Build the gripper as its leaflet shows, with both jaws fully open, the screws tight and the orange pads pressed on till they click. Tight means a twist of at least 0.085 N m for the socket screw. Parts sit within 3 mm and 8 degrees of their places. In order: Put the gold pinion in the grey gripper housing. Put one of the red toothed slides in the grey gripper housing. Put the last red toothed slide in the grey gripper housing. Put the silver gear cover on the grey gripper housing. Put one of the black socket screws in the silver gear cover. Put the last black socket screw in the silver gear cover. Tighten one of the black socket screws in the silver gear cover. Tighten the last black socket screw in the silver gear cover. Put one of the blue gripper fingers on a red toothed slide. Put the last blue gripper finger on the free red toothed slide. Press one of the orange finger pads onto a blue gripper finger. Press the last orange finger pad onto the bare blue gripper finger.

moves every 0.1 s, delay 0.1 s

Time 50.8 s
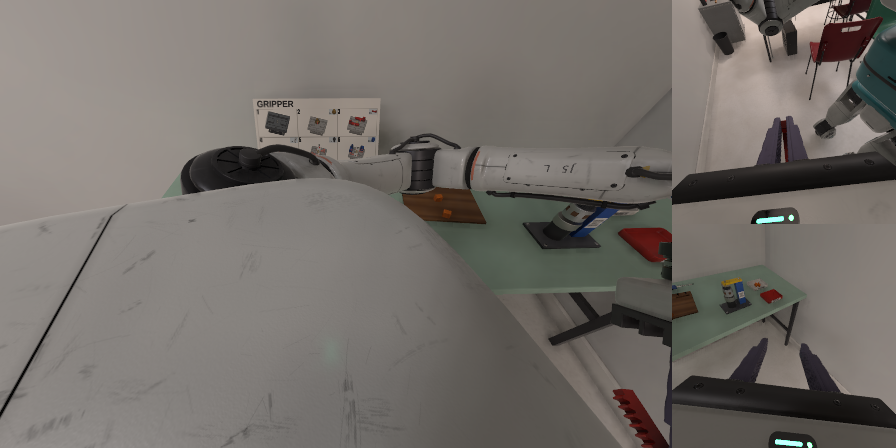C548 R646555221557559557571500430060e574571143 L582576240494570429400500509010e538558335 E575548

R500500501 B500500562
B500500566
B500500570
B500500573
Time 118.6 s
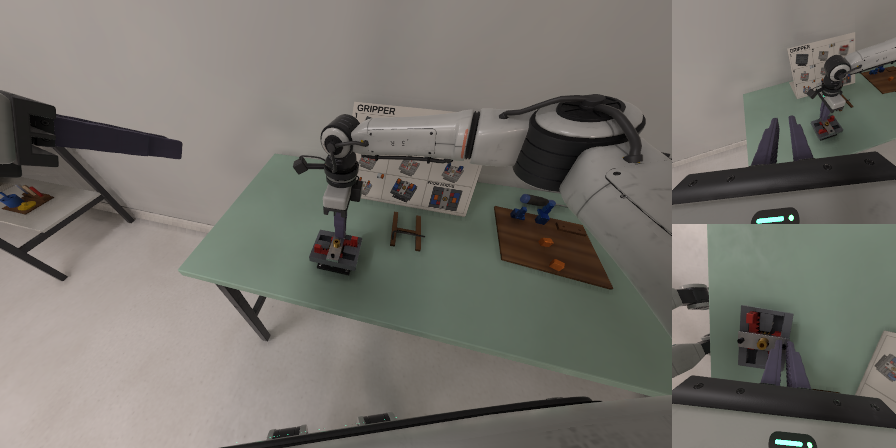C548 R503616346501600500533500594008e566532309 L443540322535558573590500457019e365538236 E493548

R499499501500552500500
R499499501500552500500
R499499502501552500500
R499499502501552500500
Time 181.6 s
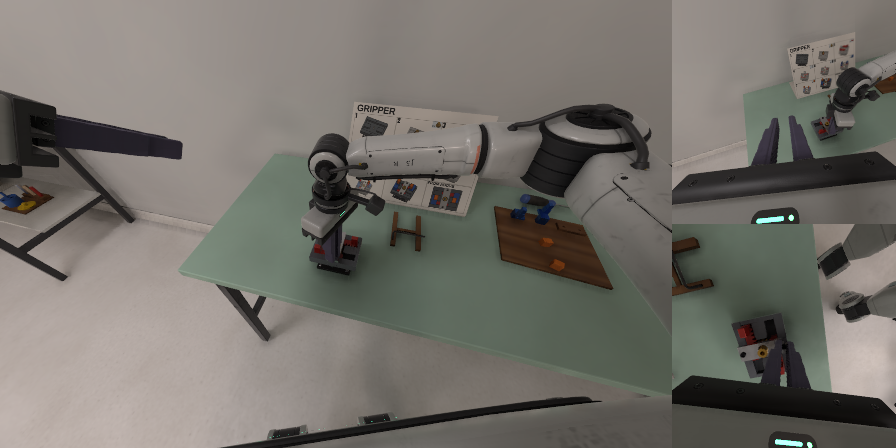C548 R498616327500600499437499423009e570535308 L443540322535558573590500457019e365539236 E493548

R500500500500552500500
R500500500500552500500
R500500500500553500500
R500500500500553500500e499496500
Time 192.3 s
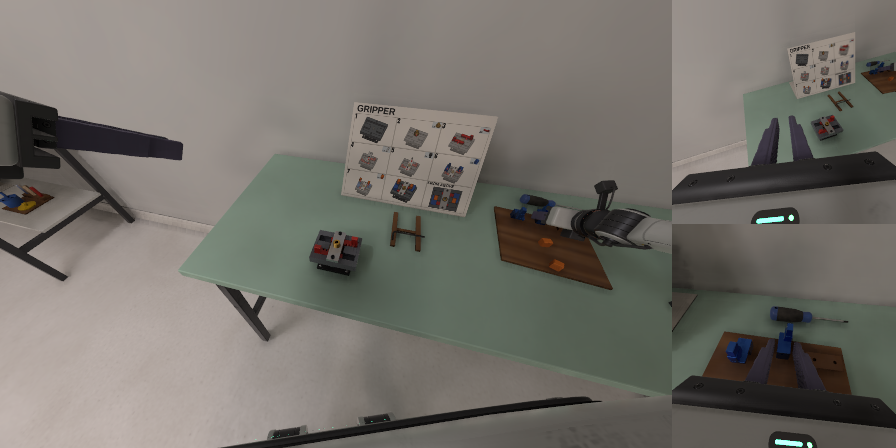C548 R663627372528563572593500464034e632543261 L443541322535558573590500457019e365539236 E493548

hold
hold
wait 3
R500493500
R500487500
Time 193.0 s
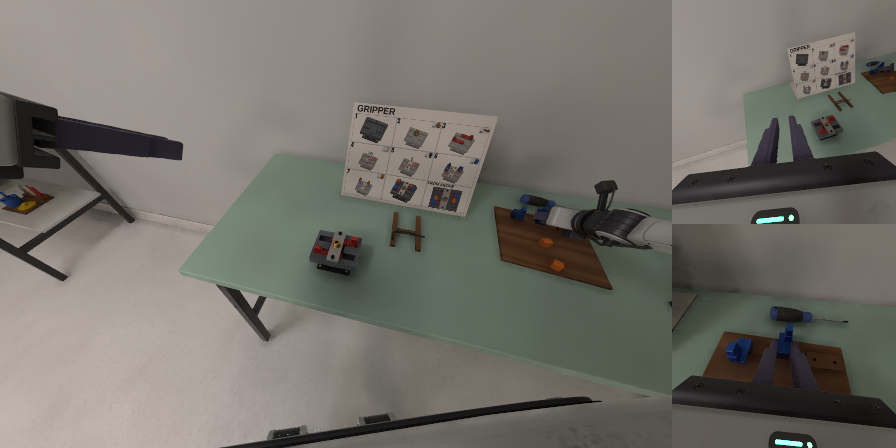C548 R663627372528563572593500464023e632543261 L443541322535558573590500457019e365539236 E493548

R500483500
R499480500
R497471499
R491466497
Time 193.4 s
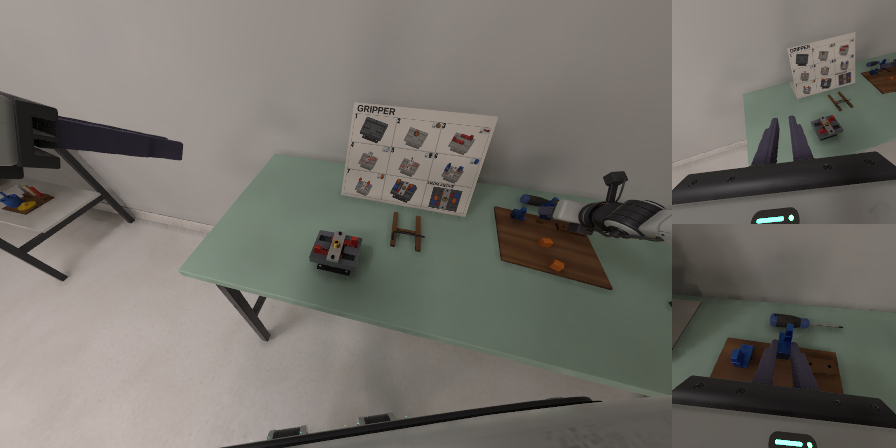C548 R663620371528563572593500464023e633540258 L443541322535558573590500457019e365539236 E493548

R475472492500499500500
R461481488
R454487487
R451491486500499501500
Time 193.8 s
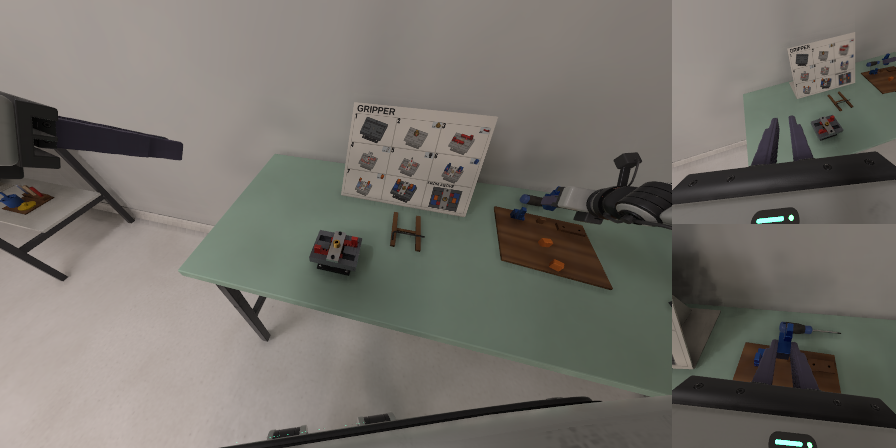C548 R652608368528563572594499465023e636538249 L443541322535558573590500457019e365539236 E493548

R450494485
R449495485500499500500
R449494485500499500500
R449495486500498500500
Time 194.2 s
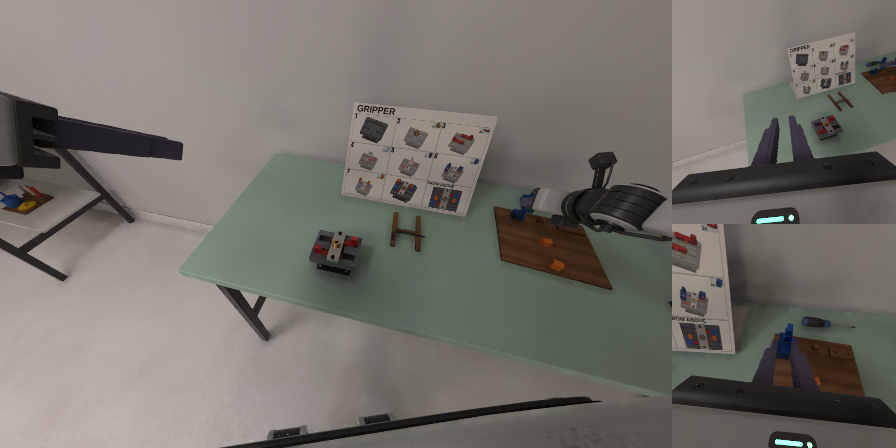C548 R630604362527563573594499466023e637538246 L443541322535558573590500457019e365539236 E493548

R449496486
R448496486
R448496487500499501500
R449496488
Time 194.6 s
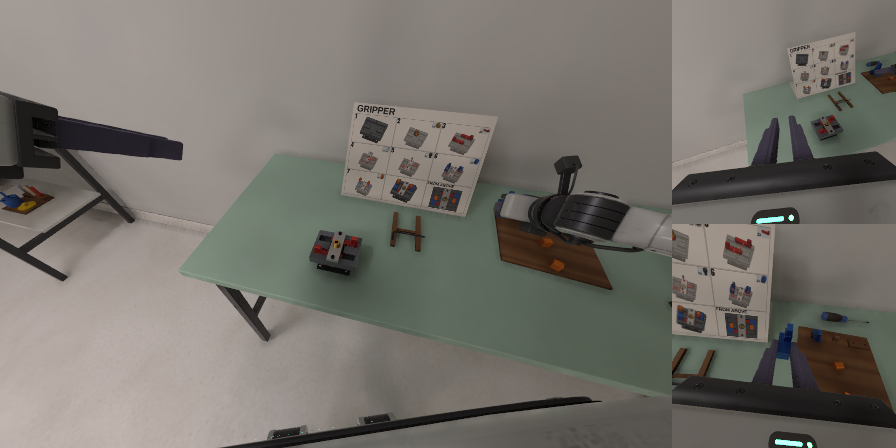C548 R608602355526563573594499467023e636538250 L443541322535558573590500457019e365539236 E493548

R449497488500499500500e488491535 Le499500500
R448498488e483488540
R449497489500499500500e479493542
R449500488499499500500e473497545
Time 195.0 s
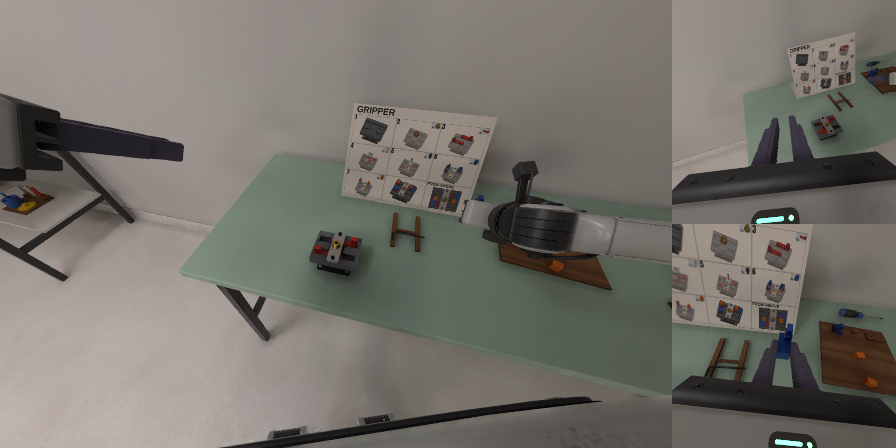C548 R585601350525562574595500469023e631536264 L443541322535558573590500457019e365539236 E493548

R448499490e470498546
R447499490499498500500e463499545
R448500490e460501542
R448501491500499500500e454503540 Le499497497
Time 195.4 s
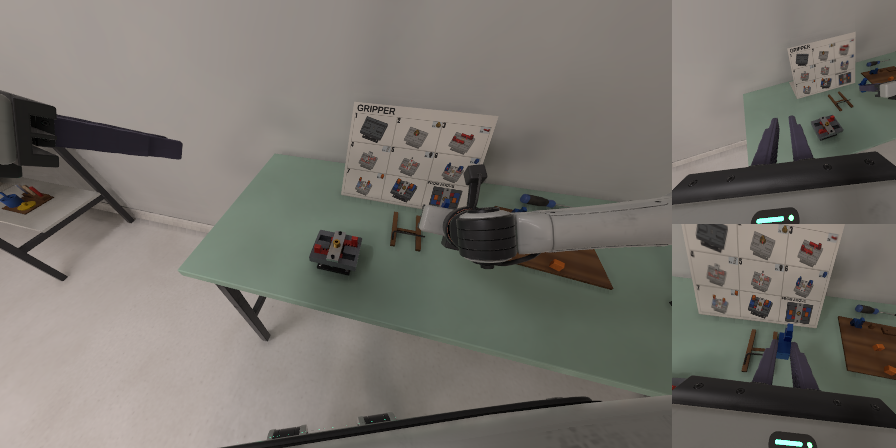C548 R562600345523563574595499470023e617535284 L443541322535558573590500457019e365539237 E493548

R448502492500499500500e450506537
R447502492e447499532
R447502492500498501500e441487527
R447502492e438478522
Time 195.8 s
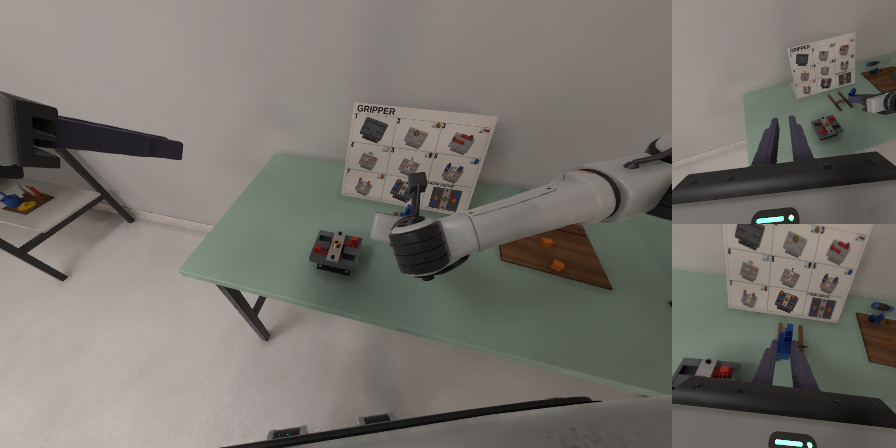C548 R538600341523563574596499471023e594536301 L443541322535558573590500457019e365538236 E493548

R448503493e437484515 Le500502501
R448504494500498500500e443495509
R447504494e443496503
R447504494e447498500
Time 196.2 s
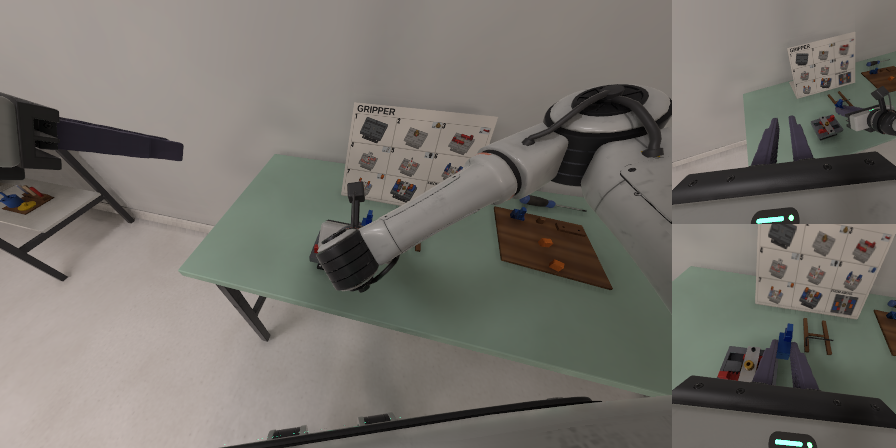C548 R515602338521563575596499473023e567530308 L443541322535558573590500457019e365539236 E493548

R451504494e454505497
R457505495499498501500
R470510496
R484512498
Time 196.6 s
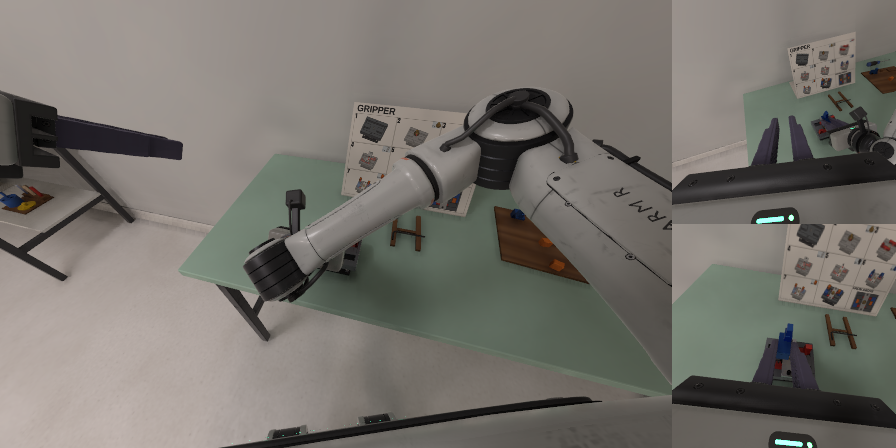C548 R494604336520563575597499474023e546531307 L443541322535558573590500457019e365539236 E493548

R495508500501499500500
R499503500
hold
hold
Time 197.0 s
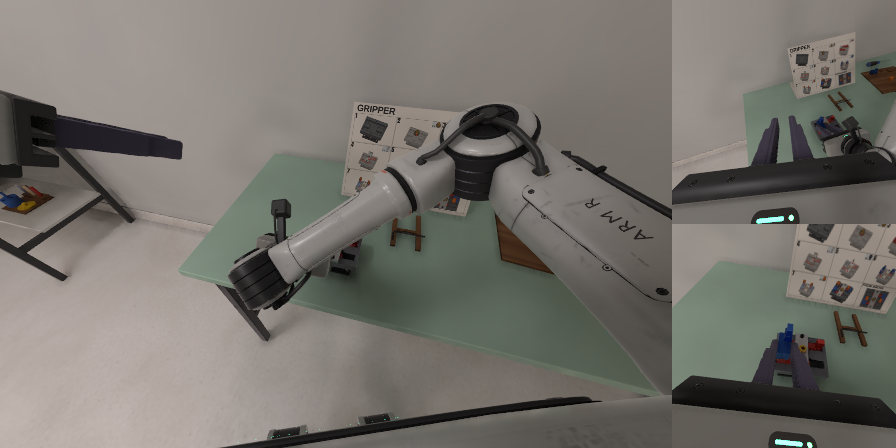C548 R489607335519563575597500475023e542534307 L443540322535558573590500457019e365539236 E493548

hold
R500501500
R500503500500501500500
R500505500
R500505500
R500505500
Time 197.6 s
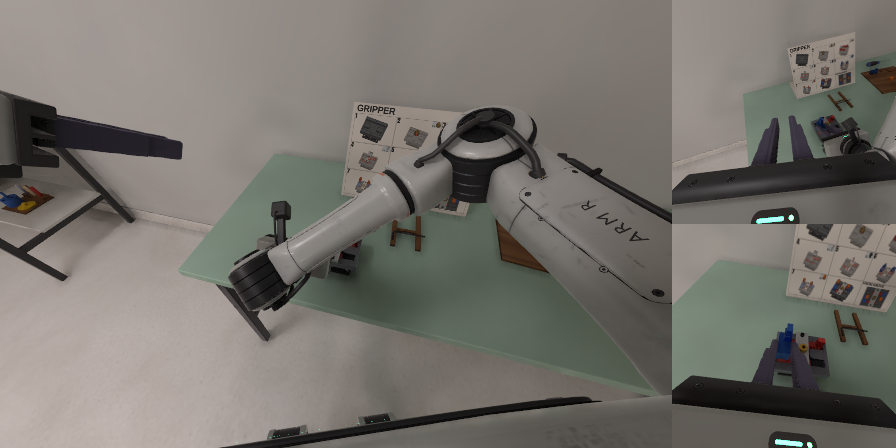C548 R490608335520563575597500475023e541535307 L443541322535558573590500457019e365539236 E493548

R500505500
R500505500
R500505500
R500505500
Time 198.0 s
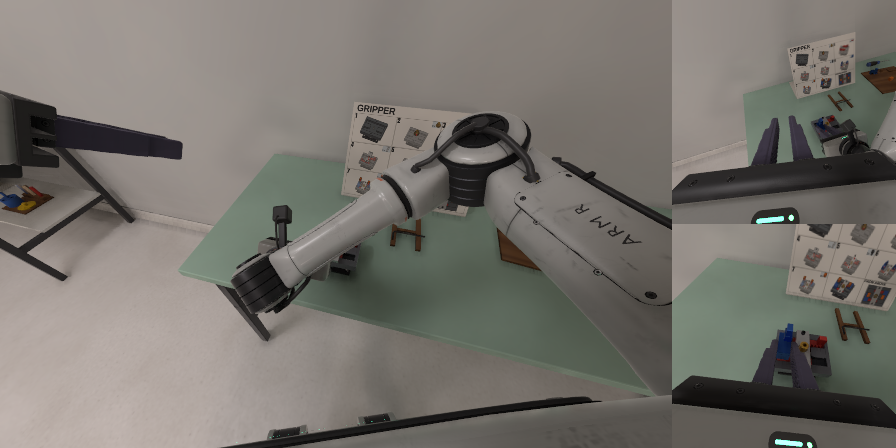C548 R490611335520563575597500475023e541536306 L443541322535558573590500457019e365539236 E493548

R500505500
R500504500
R500504500
R500504500
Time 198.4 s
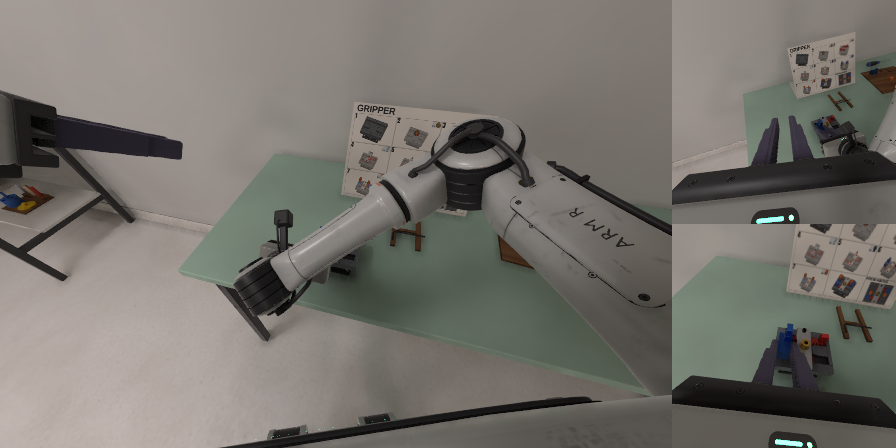C548 R490613335520563575597500475023e541538306 L443541322535558573590500457019e365539236 E493548

hold
hold
R500501500
R500500499499500500515
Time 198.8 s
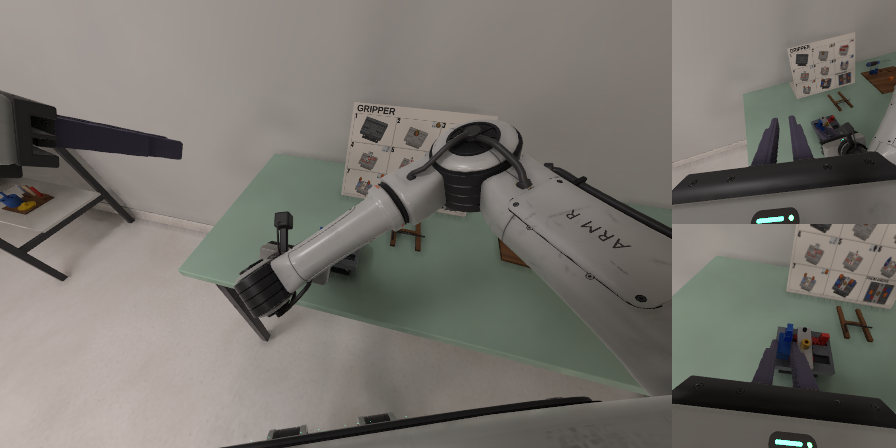C548 R490613336520563575597500475023e540538306 L443541322535558573590500457019e365539237 E493548

R500500500499500500509
R500500500500500500500
hold
hold
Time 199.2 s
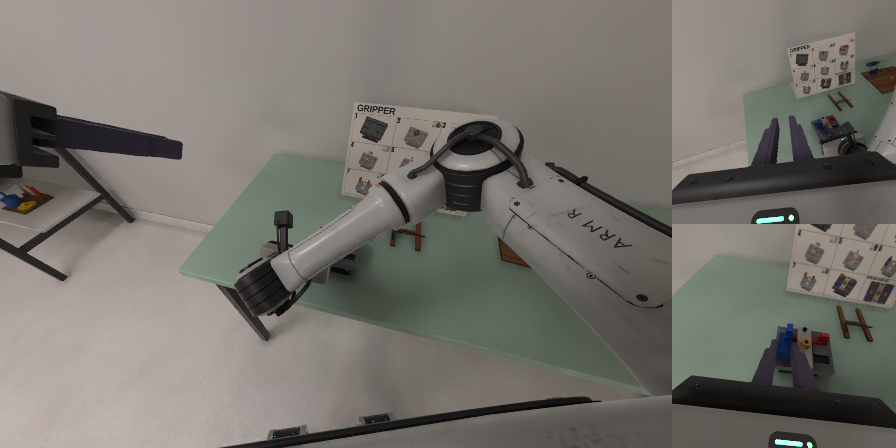C548 R489613335520563575597500475033e540538306 L443541322535558573590500457019e365539236 E493548

hold
hold
hold
R500485500
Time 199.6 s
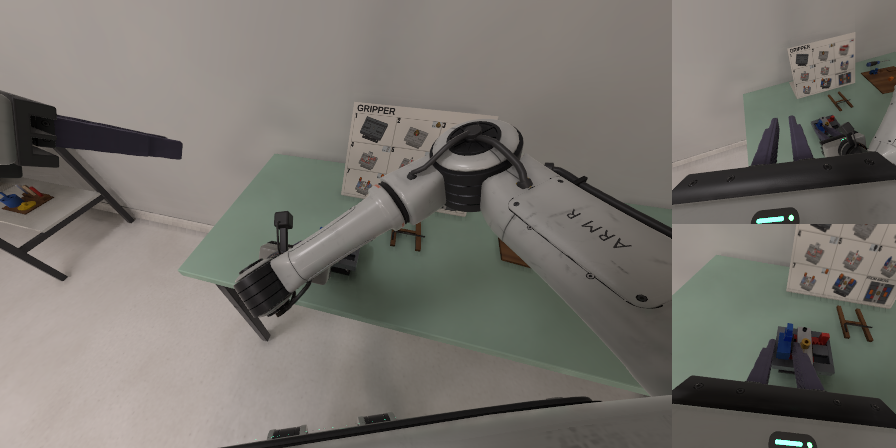C548 R490613335520563575597500475032e540538306 L443541322535558573590500457019e365539236 E493548

R501470500
R505462501e509472501
R513462503e512461499
R528469505e526464500
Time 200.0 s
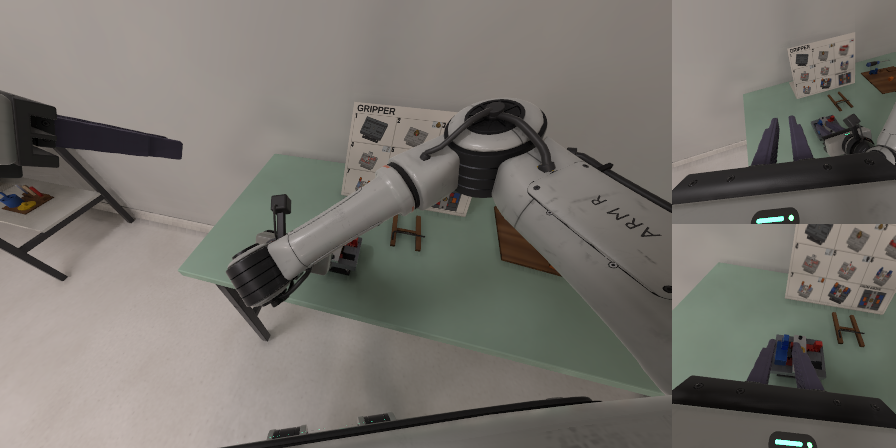C548 R490603335520563575597500475032e543531307 L443541322535558573590500457019e365539236 E493548

R542480507500501500500e541477502
R550491508500502500500e546486501
R553497509
R553500510
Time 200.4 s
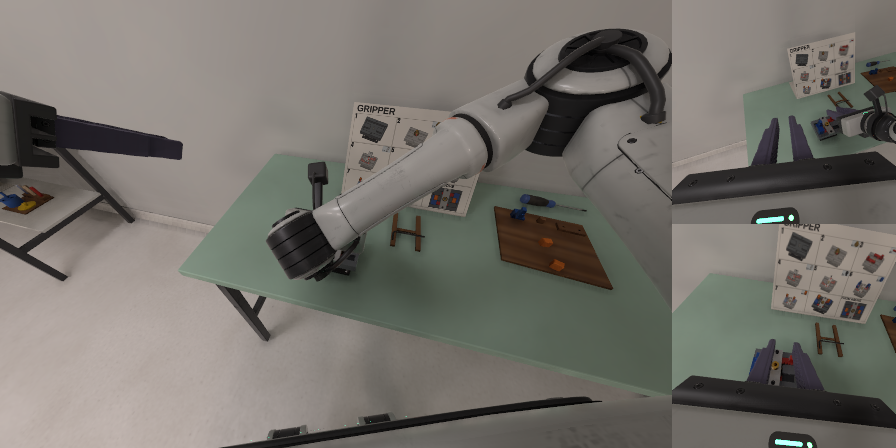C548 R507593338520563575597500474032e559519307 L443541322535558573590500457019e365539236 E493548

R554501510500502499500
R554501510
R553502510
R553503511500501500500
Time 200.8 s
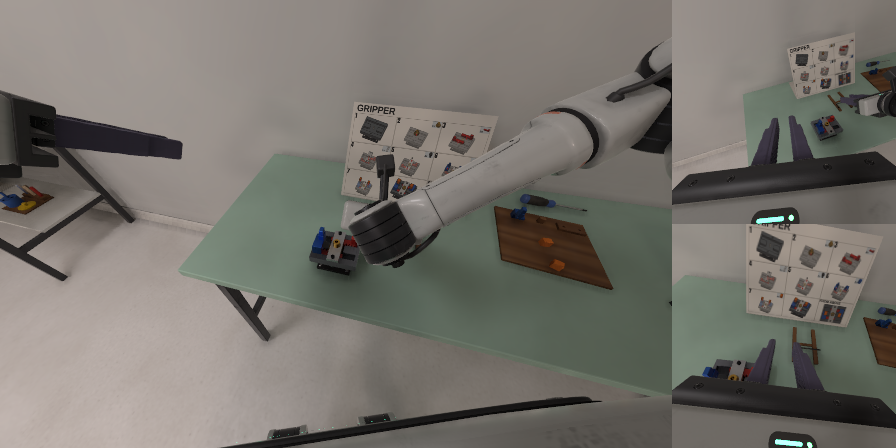C548 R531593342522563575596500472032e583517303 L443540322536558573590500457019e365539236 E493548

R553504512500502500500
R552504513
R551504513500501500500
R552505513500502500500e547521462
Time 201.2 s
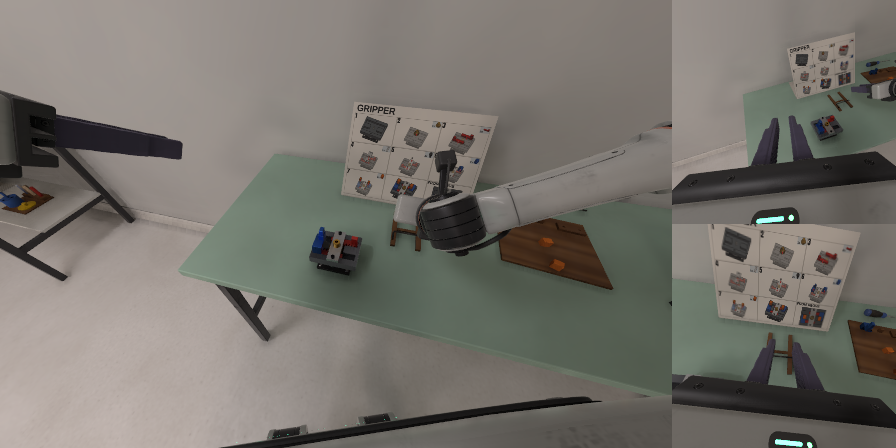C548 R554595348523563574596500471032e607520291 L443540322536558573590500457019e365539236 E493548

R552506514e542525460
R552507515e535522459
R552507516501501499504
R552507516
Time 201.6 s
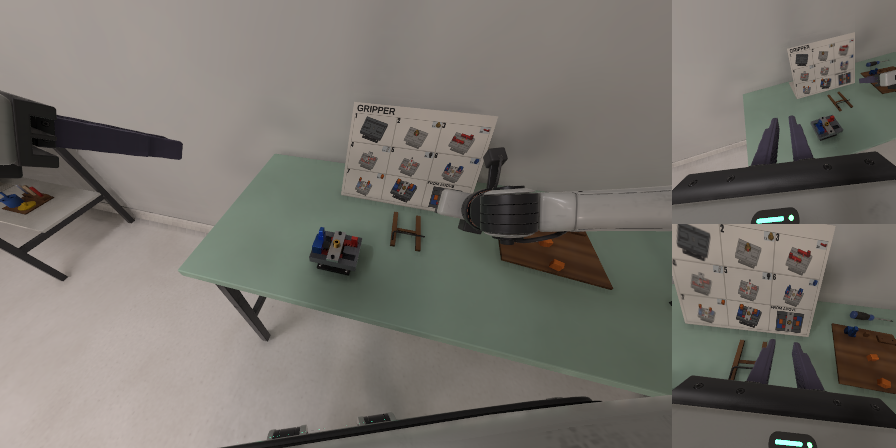C548 R577597354524564573595500469032e625529274 L443541322535558573590500457019e365539236 E493548

R551508516500501500500
R551509517
R550510517500501500504
R550510517500502500500
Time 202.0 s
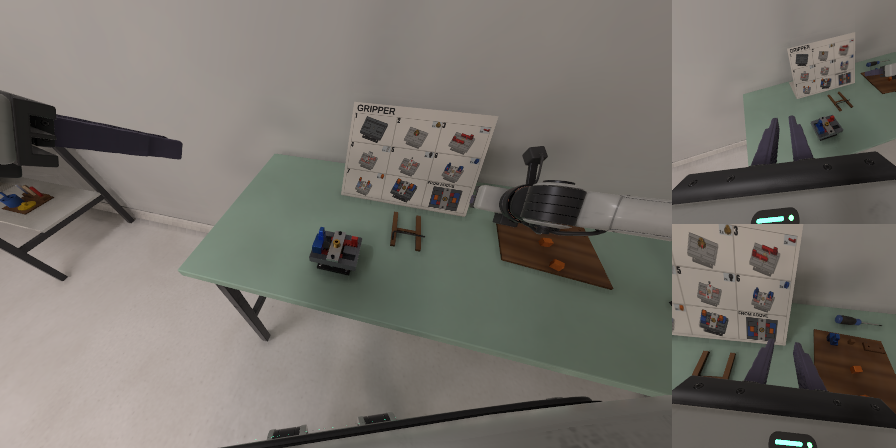C548 R600601361525563573595500468036e632534260 L443540322535558573590500457019e365539236 E493548

R550510518500502500503
R549511518
R549511518501501500504
R548511518
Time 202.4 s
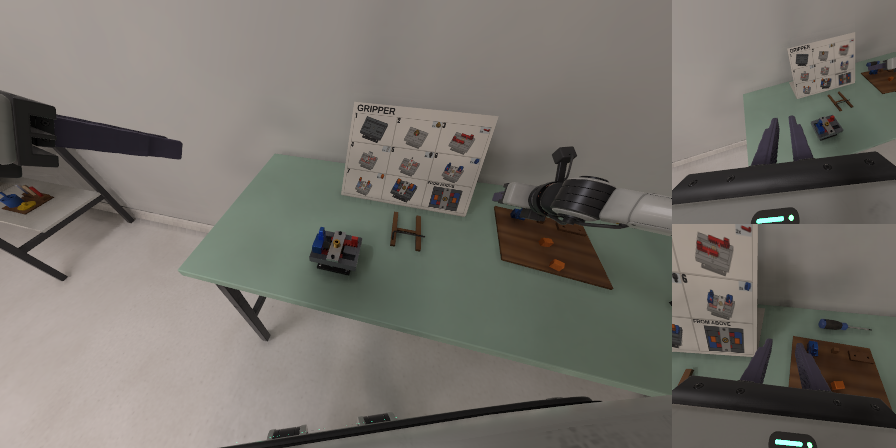C548 R623606369526564573594500466043e634536256 L443540322535558573590500457019e365539236 E493548

R545512518
R537515515500501500500
R526519510
R514520506
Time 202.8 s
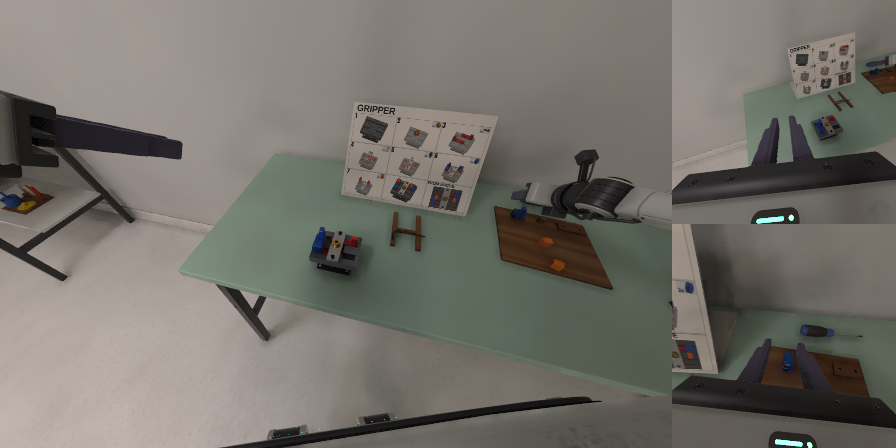C548 R642612376527563573594500465047e633537260 L443540322535558573590500457019e365539236 E493548

R504519502500500500504
R500511501
hold
R499500500
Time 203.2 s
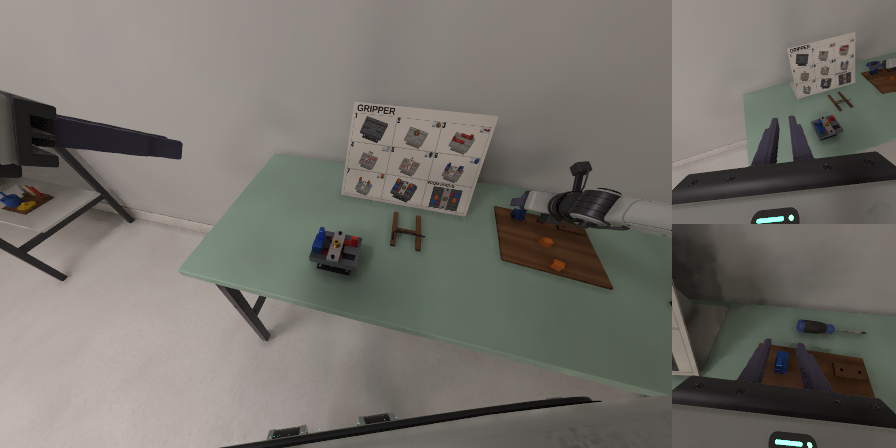C548 R646619378527563573594500465049e631539264 L443540322535558573590500457019e365539236 E493548

R499500499500500500497
hold
R500500500
hold
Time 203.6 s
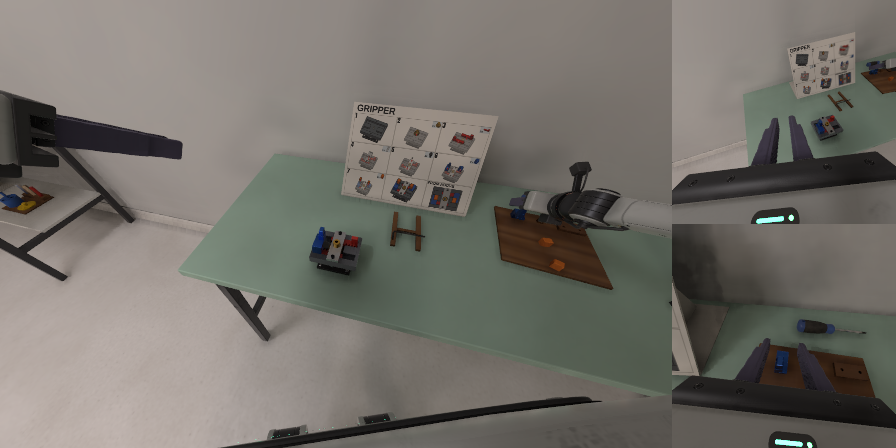C548 R646619378527563573594500465051e631539264 L443540322535558573590500457019e365539236 E493548

hold
hold
hold
R500509500500501500492
R500517500500501500486
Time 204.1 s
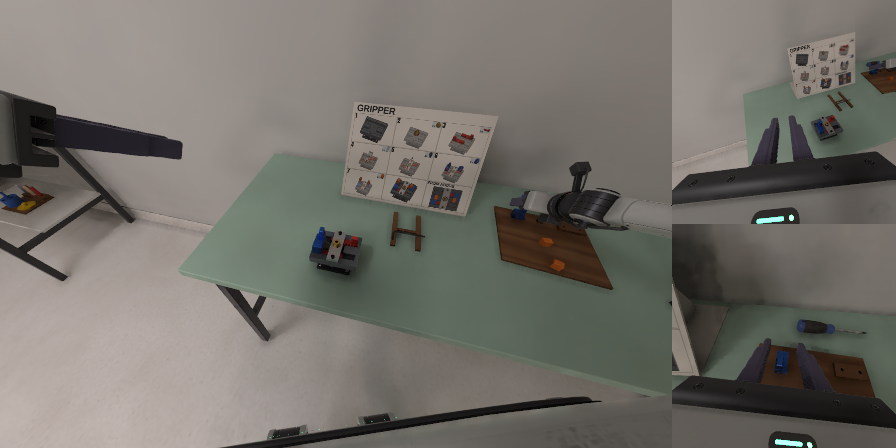C548 R646619378527563573594500465040e631539264 L443540322535558573590500457019e365539236 E493548

R501518500
R501513500
R500508499
hold
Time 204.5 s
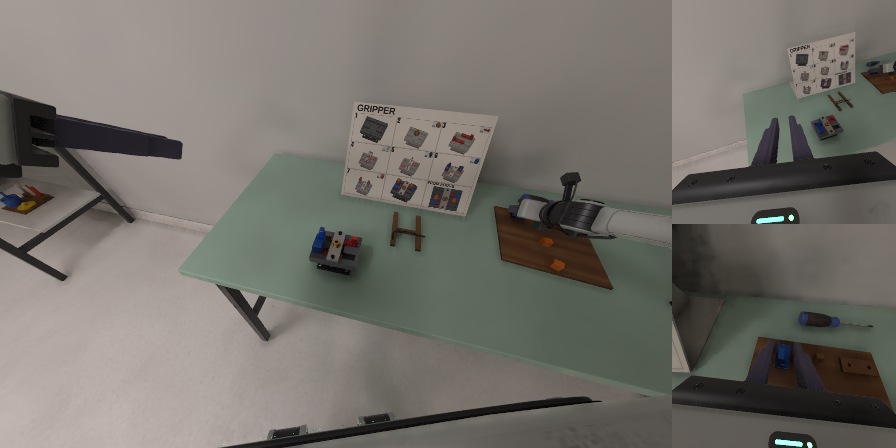C548 R646626378528563572593500464034e630542266 L443540322535558573590500457019e365539236 E493548

hold
hold
R500500500501500500466
hold
R500500500
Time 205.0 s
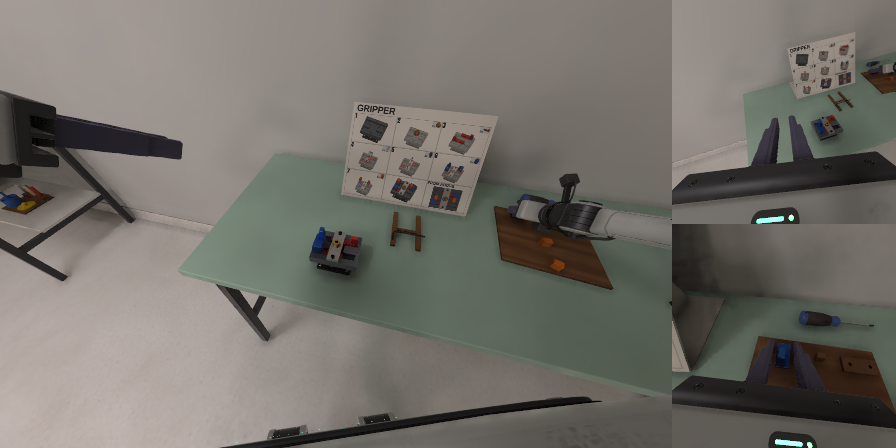C548 R646627378528563573593500464034e630542266 L443540322535558573590500457019e365539236 E493548

hold
hold
hold
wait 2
R500494500
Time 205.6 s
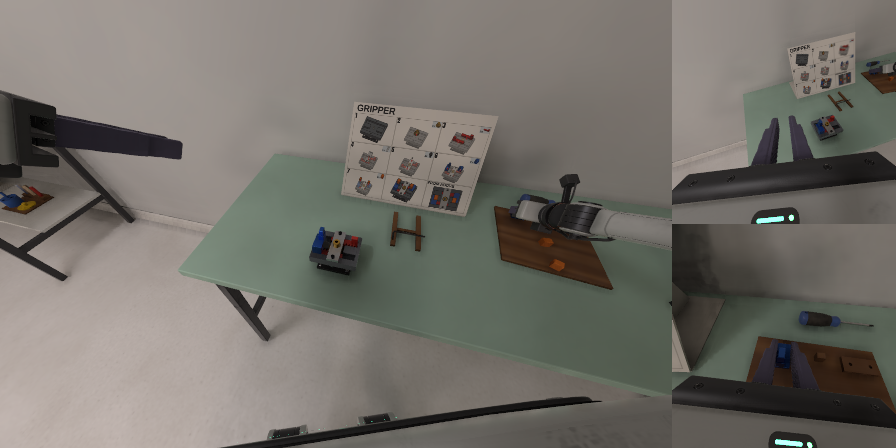C548 R646627378528563573593500464023e630542266 L443540322535558573590500457019e365539236 E493548

R500487500
R500482500
R497482498
R482484493
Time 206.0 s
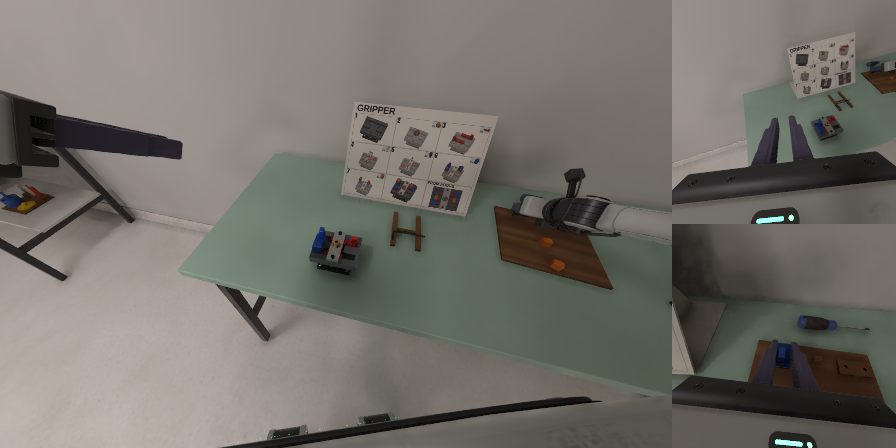C548 R646622378528563573593500464023e631540264 L443540322535558573590500457019e365539236 E493548

R466485487
R457486483500499500500
R453487482
R452488482500499500500
